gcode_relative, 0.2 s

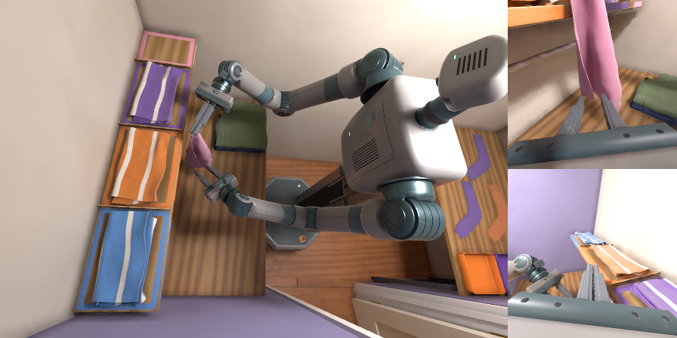R 660 -75 439, 43 88 -22, 90 -44 -1, 2. L 635 -13 217, 59 -66 -47, -75 -67 0, 40. Base. Camera 584 338 1202, -16 -35 -92, -98 -1 17

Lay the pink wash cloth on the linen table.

T1 G91 G1 X0.0 Y0.0 Z0.0 A0.0 B0.0 C0.0 S0.0
T2 G91 G1 X8.2 Y-7.6 Z-0.9
